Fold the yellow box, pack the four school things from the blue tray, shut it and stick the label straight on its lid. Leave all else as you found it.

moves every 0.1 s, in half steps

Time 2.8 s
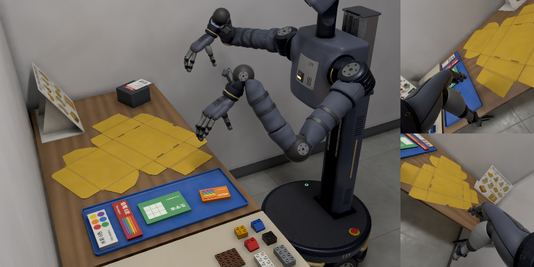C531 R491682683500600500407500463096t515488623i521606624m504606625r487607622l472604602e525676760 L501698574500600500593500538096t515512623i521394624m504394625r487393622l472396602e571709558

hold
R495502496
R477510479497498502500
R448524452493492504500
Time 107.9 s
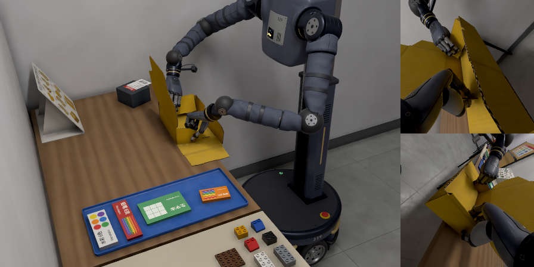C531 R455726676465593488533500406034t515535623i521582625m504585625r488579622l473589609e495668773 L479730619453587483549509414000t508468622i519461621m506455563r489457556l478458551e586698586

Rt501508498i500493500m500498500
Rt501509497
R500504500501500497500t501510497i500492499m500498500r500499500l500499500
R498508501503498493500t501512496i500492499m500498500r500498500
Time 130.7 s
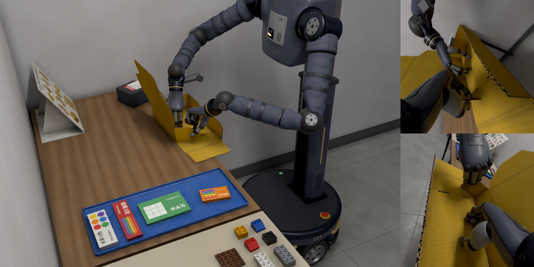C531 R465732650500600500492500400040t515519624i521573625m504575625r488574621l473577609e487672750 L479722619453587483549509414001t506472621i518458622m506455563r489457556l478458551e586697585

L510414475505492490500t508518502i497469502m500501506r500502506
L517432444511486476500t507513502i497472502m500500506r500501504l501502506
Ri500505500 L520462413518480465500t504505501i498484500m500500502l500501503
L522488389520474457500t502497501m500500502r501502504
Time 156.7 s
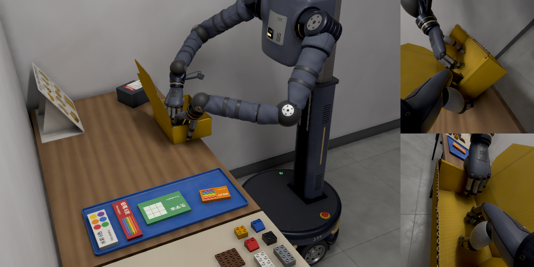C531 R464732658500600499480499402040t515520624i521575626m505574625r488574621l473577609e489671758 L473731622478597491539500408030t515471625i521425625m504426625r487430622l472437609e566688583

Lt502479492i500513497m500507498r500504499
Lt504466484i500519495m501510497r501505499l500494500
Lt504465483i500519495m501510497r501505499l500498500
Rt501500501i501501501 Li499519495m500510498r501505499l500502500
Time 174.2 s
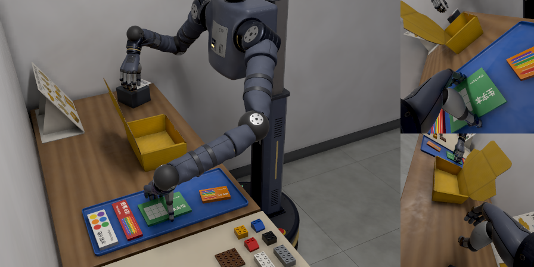C531 R420698675500600500480500402040t515519624i521574626m504574626r488575621l473577609e462683757 L458732518499600502540502408096t516514622i521395624m504396625r487397621l472400605e530670532

Lt499487504i500505502m500500501
Lt499486504i500506502m500503501r500502501
Lr500501500
L500500500t499488503
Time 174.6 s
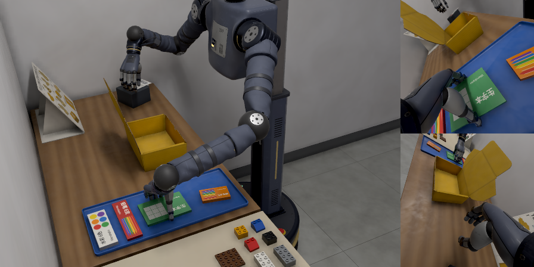C531 R420698675500600500480500402040t515519624i521574626m504574626r488575621l473577609e462683757 L459732518499600502540502408096t515512623i521395625m504395626r487397622l472400605e530669532

L500488500m500502500
L501476502r501502501
L503466505500496500500
L508462509500488500500
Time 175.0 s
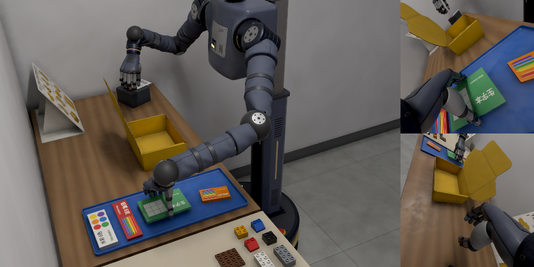C531 R420698675500600500480500402040t515519624i521574626m504574626r488575621l473577609e462684757 L459727518499600502541502409096t515512623i521395625m504395626r488396622l472400605e533668531

L519464519500468500500e572482482
L527466530500450500500
L532466539501442502500
L530464543501440502500r500501500
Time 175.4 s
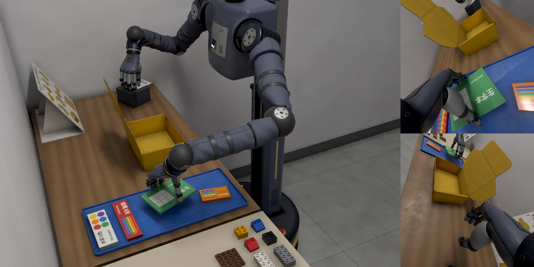C531 R420698675500600500480500402040t515519624i521574626m504574626r488575621l473577609e462684757 L464720524499600501568501427096t515512623i521395625m504395626r488397622l472400605e552663528

L530464543500438500500
L527468542500440500500
L523472543501442502500
L520476542501446502500
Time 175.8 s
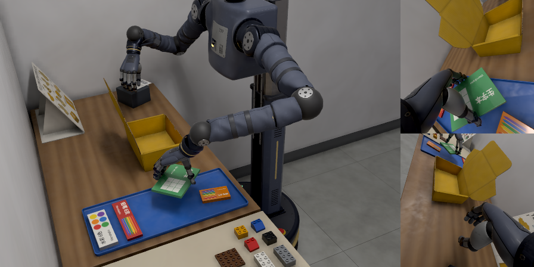C531 R420698675500600500480500402040t515519624i521574626m504574626r488575621l473577609e462684757 L469713533499600500593501464096t514511623i521395625m504395626r488396622l472400605e568647526

L514478548503450501500
L509478558503454501500
L496480576503462501500
L477486598500470500500e479592511
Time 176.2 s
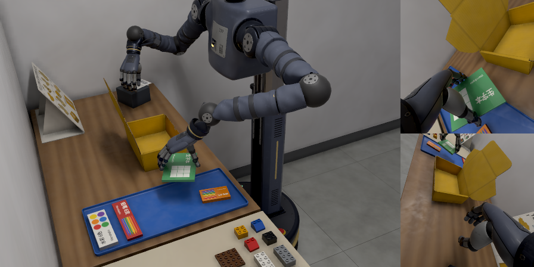C531 R420698675500600500480500402040t515519624i521574626m504574626r488575621l473577609e462684757 L471709546498600500600502496096t514511623i521395625m504395626r488396622l472400605e571640526

L460492611500474500500
L450496615500476500500t501490502
L447498617500478500500
L446498620500478500500
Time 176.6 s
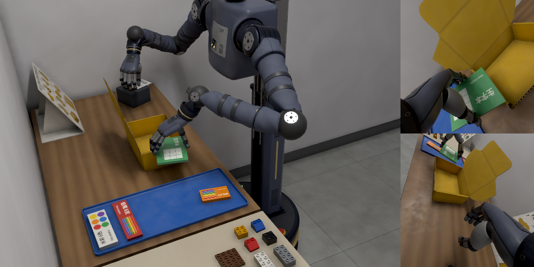C531 R420698675500600501480501402040t515519624i521574626m504574626r488575621l473577609e462683757 L461708570498600500599502515096t515511623i521395625m504395626r488397622l472400605e555673534

L449496621500480500500
L451496619500480500500
L452502614499480498500
L452514607499480498500
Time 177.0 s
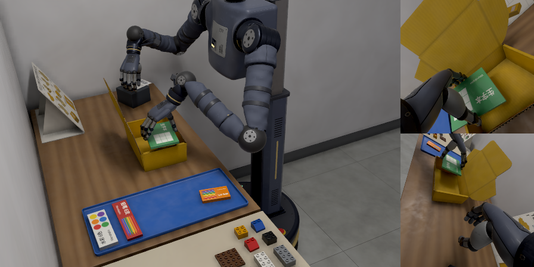C531 R420698675500600500480500402040t515519624i521574626m504574626r488575621l473577609e462683757 L449708596498600500595502530096t515511623i521395625m504395626r488397622l472400605e528693554

L461532587498484501500e434532578
L479556549498492501500e485520540
L494572516e520514513
L501578502e534512502
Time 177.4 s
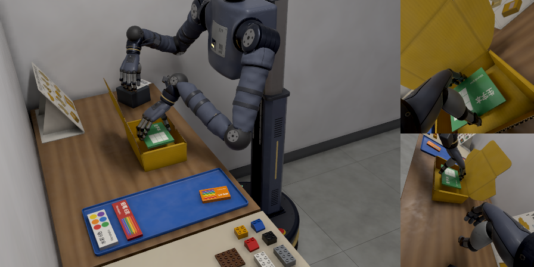C531 R420698675500600500480500402040t515519624i521574626m504574626r488575621l473577609e462683757 L443718608498600499593502538096t515511623i521395625m504395626r488397622l472400605e522699565

L503570498e532508498
L502550499
L500532500
L503524501
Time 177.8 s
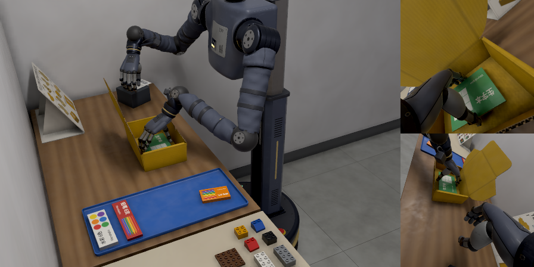C531 R420698675500600500480500402040t515519624i521574626m504574626r488575621l473577609e462683757 L443730608498600499593502537096t515511623i521395625m504395626r488397622l472400605e527700565

L503516501
L502506499
hold
hold
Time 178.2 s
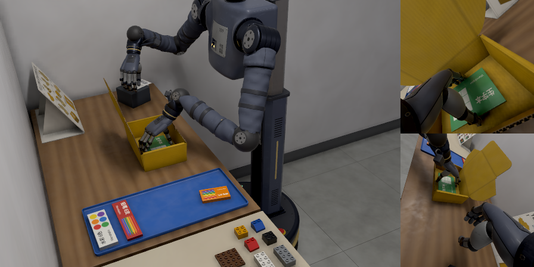C531 R420698675500600500480500402040t515519624i521574626m504574626r488575621l473577609e462683757 L444732608497600499593503537096t515511623i521395625m504395626r488397622l472400605e528701565

Lt499492502i500505501
L502500499t500497501i500502501m500501500
L502492499t500501500i500499500m500499500r500499500l500499500
L502484499t500502500i500497499m500497499r500498500l500498499
L500484500t500502499i500496498m500496498r500496500l500497498
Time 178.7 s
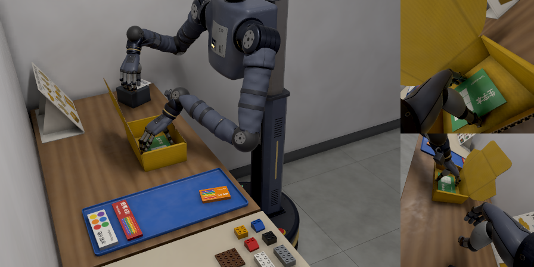C531 R420698675500600500480500402040t515519624i521574626m504574626r488575621l473577609e462684757 L444730608498600499593502537096t515513623i521395624m504394625r488396622l472399604e527700565

Lt500505498i500493496m500493496r500493498l500493496
Lt500507497i500495497r500493497
Lt500505498m500497499
Ll500496497
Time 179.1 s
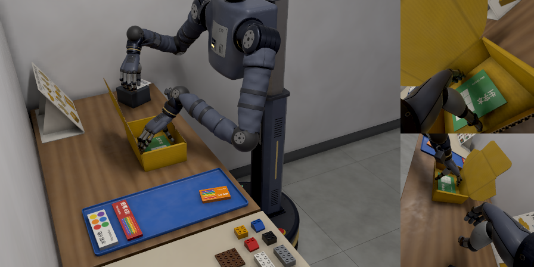C531 R420698675500600500480500402040t515519624i521574626m504574626r488575621l473577609e462683757 L444729608498600499593502537096t515519620i521389621m503388622r488389619l472393601e527700565

L500492500t500492503i500504502m501504502r500505502l500505503
L499446503t500481504i500511504m501512503r500512503l500511506
L501400497t500484504i500511504m500513503r500512502l500510506e457486496
L512398474500498500500i500509503m500511502r500510501l500511505e469478477
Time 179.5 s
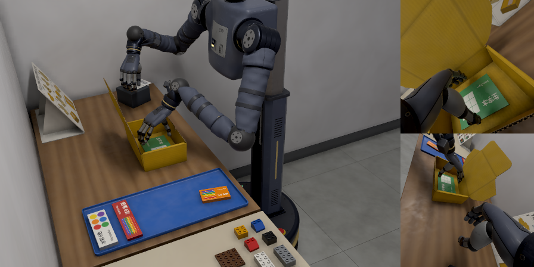C531 R420698675500600500480500402040t515519624i521574626m504574626r488575621l473577609e462683757 L444718608498600499593503538092t515505624i521398624m504397625r488398621l473404606e522699564

L527420445t500500501i500509501m500511500r500512500l500505502
L541456412t500502500i500513500m500511500r499513500
L548484389t500501500i500511500m500511500r499511500l500504501
L553496383t500494500i500504500m500505500r500505500
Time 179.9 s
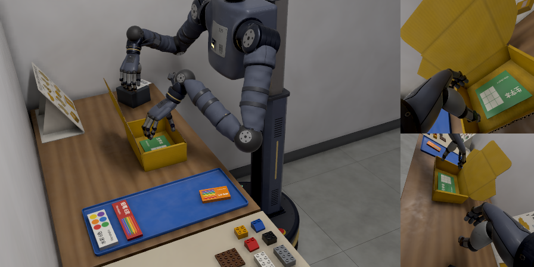C531 R420698675500600500480500402040t515519624i521574626m504574626r488575621l473577609e462684757 L452707591498600499592502538079t515505625i521411625m504411625r487412621l473411609e531693552

L554498385502498499500t500489500i500504500m500504500
L550500385t500489500e612420426
L539502383t500499500i500502500l499497499
L515508379499498498500t501487500i500509500m500505499
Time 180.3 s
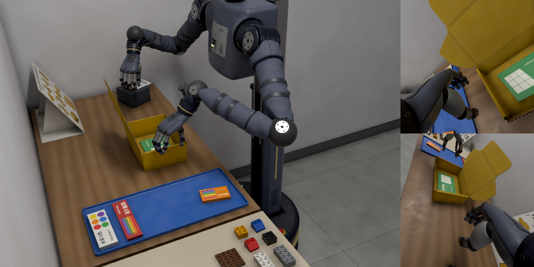C531 R420698675500600500480500402040t515519624i521574626m504574626r488575621l473577609e462684757 L463707565498600500592502539065t515494625i521415625m504414625r488414621l473415610e556676536

L490514376t500499500i500501500m500501500
L460520381t501485499i500507500m500504500
L437524391500498500500t499503499i500495500m500498500l500500499
L426526400m500498500
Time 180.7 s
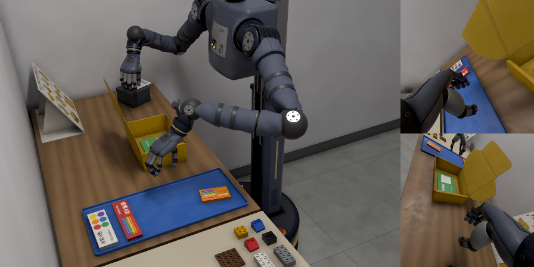C531 R420698675500600500480500402040t515519624i521574626m504574626r488575621l473577609e462684757 L456711540499600500592501540051t516485625i521420626m504418625r488414621l474416611e558669532

L426528403500498500500i500495500l500500499
L425528405t500503500l498494498
L424528406498498501500l498493498
L421528406
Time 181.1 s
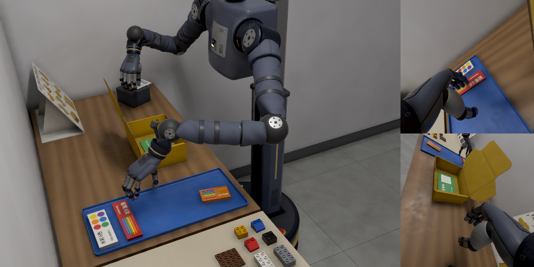C531 R420698675500600500480500402040t515519624i521574626m504574626r488575621l473577609e462684757 L440717518500600501591500541061t515491624i521415626m504415625r488414621l474417611e543674534

L425526413499498498500
L452516448l500500499
L481506486
hold
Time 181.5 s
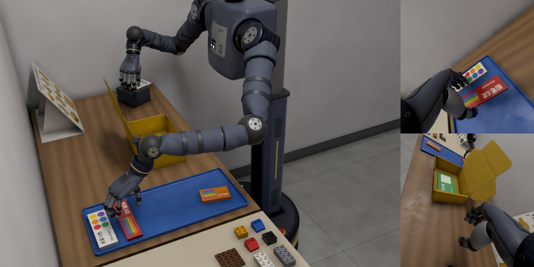C531 R419698675500600500480500402040t515519624i521574626m504574626r488575621l473577609e462684757 L430721505501600501591499542062t515492624i521415626m504415625r488414621l474418611e529674535

Ll498494498
L499500503498500501500l498493498
hold
L496514500
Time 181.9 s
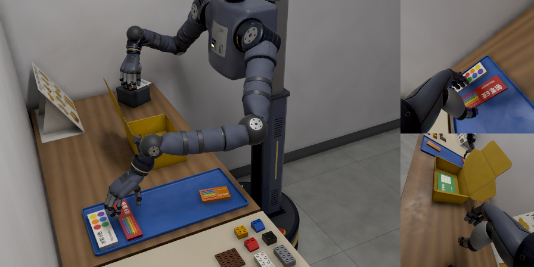C531 R420698675500600500480500402040t515519624i521574626m504574626r488575621l473577609e462684757 L430721506500600500591500542062t515492624i521415626m504415625r488414621l473416611e530674535

L492538503
L493548504500502500500l500500499
L497538502
L498526501l499496499
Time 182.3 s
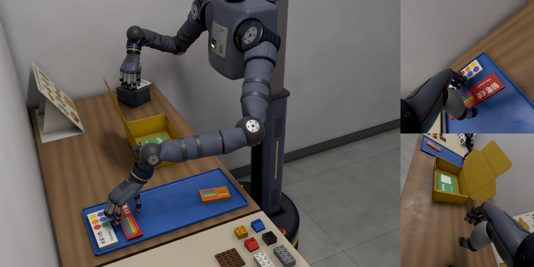C531 R420698675500600500480500402040t515519624i521574626m504574626r488575621l473577609e462684757 L429729506500600500591500541062t515492624i521415626m504415625r488414621l474419611e528677538

L500520500
L501516502
Ll500499499
Ll500499499
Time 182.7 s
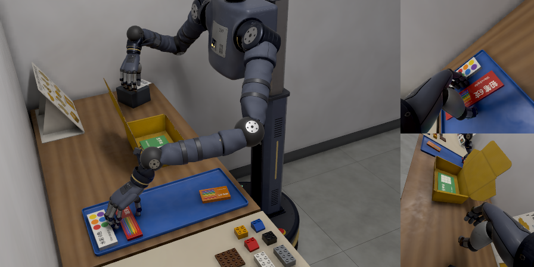C531 R420698675500600500480500402040t515519624i521574626m504574626r488575621l473577609e462684757 L429732506500600499591500541062t515492624i521415626m504415625r488414621l473415610e528678538

L500504500500500500500l499497499
hold
hold
Lt500494500i500504500m500505500r500505500l499498499
Ll499499499
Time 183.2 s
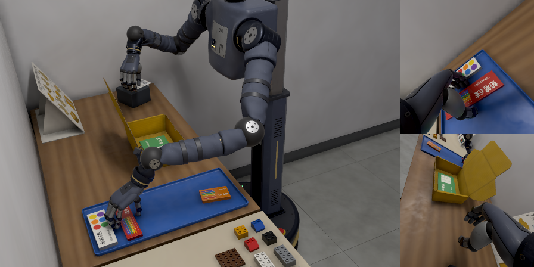C531 R420698675500600500480500402040t515519624i521574626m504574626r488575621l473577609e462684757 L429732506500600499591501541061t515492624i521415626m504415625r488414621l473416611e528678538

Li500504500r500505500l499498499
Lt500495500i500505500m500505500r500505500l499497498
Lt500495500m500505500r500505500l499496498
Li500505500m500505500r500505500l499494498
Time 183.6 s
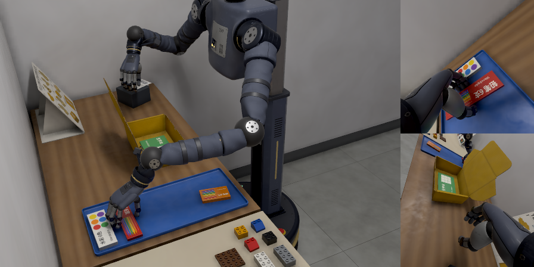C531 R420698675500600500480500402040t515519624i521574626m504574626r488575621l473577609e462684757 L429732506500600499591501541051t515487624i521420626m504422625r488421622l473418611e528678538

Lt500495500i500505500m500505500r500505500l499492498
Li500505500m500505500r500505500
Lt501500500i500506500m499500500r500505500
Li500506500m500499500r500505500
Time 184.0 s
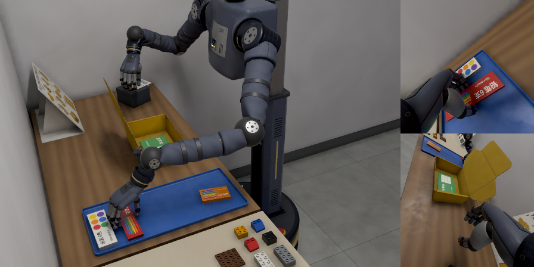C531 R420698675500600500480500402040t515519624i521574626m504574626r488575621l473577609e462684757 L429731506499600499591501541046t515486624i521425626m504426626r488427622l472410609e528678538

Li500506500r499500500
L501504502t500499500i500506500r500499500
Lt500496500i500503500m500501500r500501500
Lt500487499i500506498m500503499
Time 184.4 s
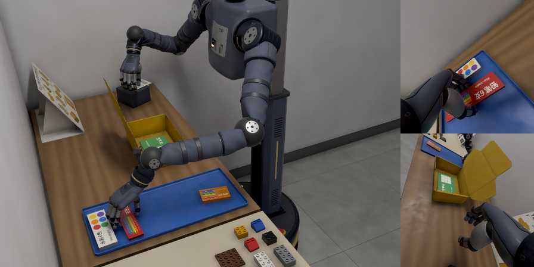C531 R420698675500600500480500402040t515519624i521574626m504574626r488575621l473577609e462684757 L428731506499600499591501541046t515487624i521427626m504425625r488428622l472410609e528678538

Lt501479497i500510497m500506498r500503499
Lt501477496i500513497r500503499l500501500
Lt501477496m500505499r500504499
L500500500i499513497r500503500
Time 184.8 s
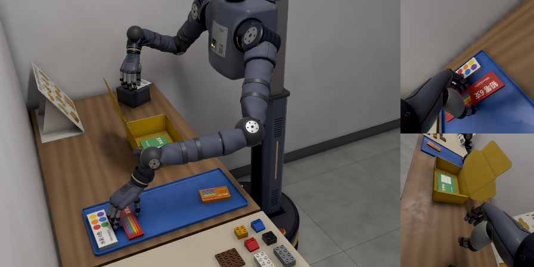C531 R420698675500600500480500402040t515519624i521574626m504574626r488575621l473577609e462684757 L429731506500600499591501541042t515485624i521428625m504427625r487428621l472411609e528678538

L498488501l500502500
L501474502m500505499
L509462506
L532460520r500504499l500502500
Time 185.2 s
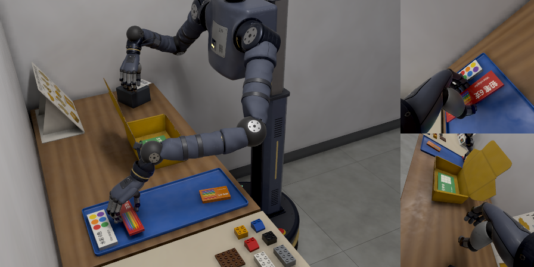C531 R420698675500600500480500402040t515519624i521574626m504574626r488575621l473577609e462684757 L430726508500600499591501541042t515485624i520428625m504427625r487428622l473413609e529677537

L566462543500502500500e580484477
L591464561e607474474
L601464568
L602464570502502499500l500502500
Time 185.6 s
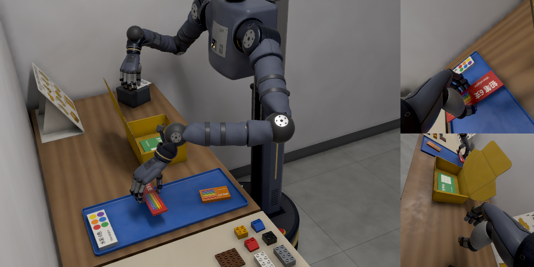C531 R420698675500600500480500402040t515519624i521574626m504574626r488575621l473577609e462683757 L449718521499600499591501540042t515485624i520428625m504428625r487429622l473415609e549672533

L600462571
L593462576502502499500
L581464586
L556472599502502499500l500502500
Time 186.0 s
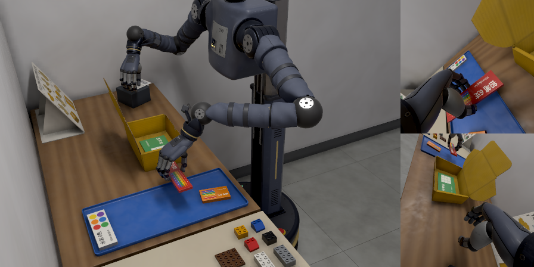C531 R420698675500600500480500402040t515519624i521574626m504574626r488575621l473577609e462684757 L468710539499600499592501539042t515485624i520428625m504427625r487429622l472416609e568658530

L519482611
L487490617
L463492616502502499500
L452494614l500502500
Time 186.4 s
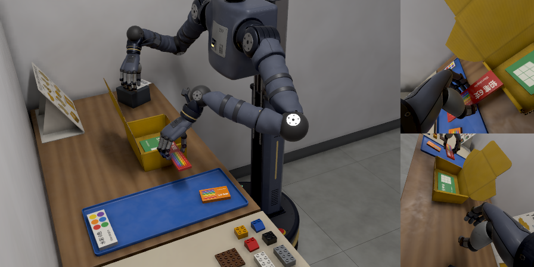C531 R420698675500600500480500402040t515519624i521574626m504574626r488575621l473577609e462684757 L464708563499600500592501538042t515485624i520428625m504427625r487430621l472418609e560672535

L447498614
L448498616
L451498617
L453498616l500502500e391548575
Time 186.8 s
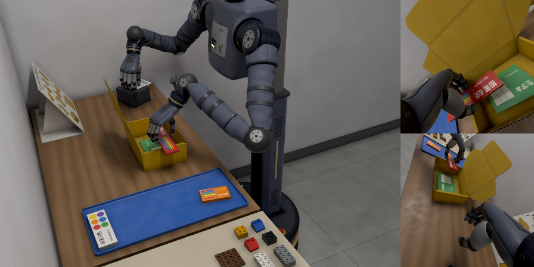C531 R420698675500600500480500402040t515519624i521574626m504574626r488575621l473577609e462683757 L452708588500600500592501538042t515485624i520428625m504427625r487430621l472420609e536691549

L453502616500502500500
L457514603
L468542573
L483564540l500502500
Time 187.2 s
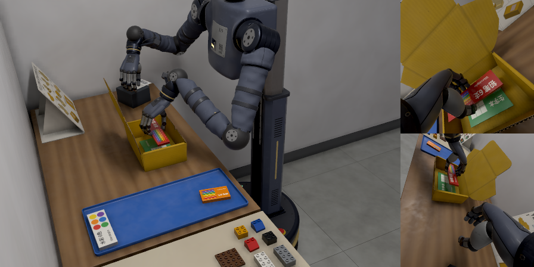C531 R419698675500600500480500402040t515519624i521574626m504574626r488575621l473577609e462683757 L444714608500600499593500538042t515485624i520428625m504427625r487431621l472422609e519698564

L497576514
L503572501e531508497
L501552497
L500534500l500502500
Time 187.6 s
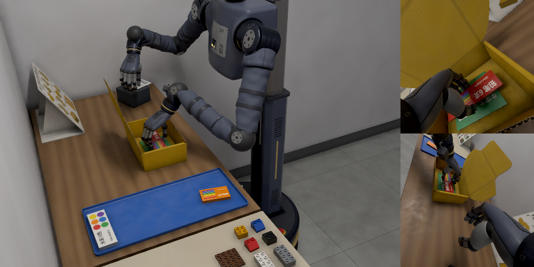C531 R420698675500600500480500402040t515519624i521574626m504574626r488575621l473577609e462684757 L443727608500600500593500537042t515485624i520428625m504427625r487431621l472423609e524700565

L500524500
L501516497
L501510497r500500501l500502500
hold
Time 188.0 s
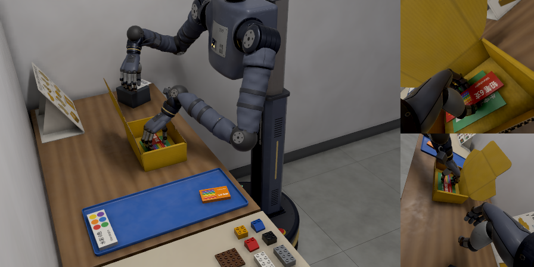C531 R420698675500600500480500402040t515519624i521574626m504574626r488575621l473577609e462683757 L443729608499600499593501537042t515485624i520428625m504427625r487431620l472426609e525700565

hold
L499500498500500500500
Lt500477495i500513497r500499501l500502500
hold
hold
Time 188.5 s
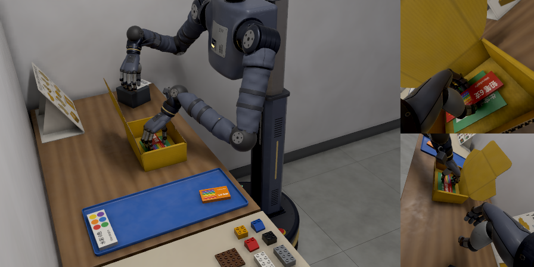C531 R420698675500600500480500402040t515519624i521574626m504574626r488575621l473577609e462684757 L443729608499600498593502537042t515484624i521427625m504427625r487431621l472428609e525700565

hold
L500500500500500500500
Lt500478496i500514497m500506498l500501500
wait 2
Lt500482497i500512498m500505499l500501500
L500502500t500492499i500505499m500502499
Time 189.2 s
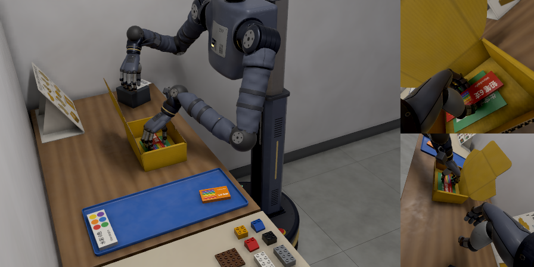C531 R420698675500600500480500402040t515519624i521574626m504574626r488575621l473577609e462684757 L443729608499600498593502538042t515484624i521427626m504427625r487431621l472429609e525700565

L502506499503500498500t500501500i500499500m500499500l500499500
Lt500502500i500498500m500498500r500498500l500497500
Lt500503500i500497500m500497500r500496500l500495500
Lt500503500i500496500m500496500r500494500l500495500
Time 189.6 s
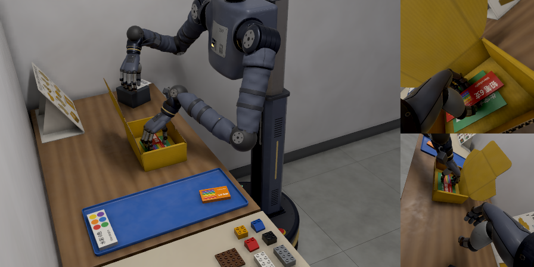C531 R420698675500600500480500402040t515519624i521574626m504574626r488575621l473577609e462684757 L443729608500600499593501538048t515487624i521424626m504424625r487429620l472426609e525700565

L502506499t500509500i500489500m500489500r500483501l500485500
Lt500506500i500489500r500484501l501488500
Li500488500r500489501
Lt500499500i500492499r500497500l501498500
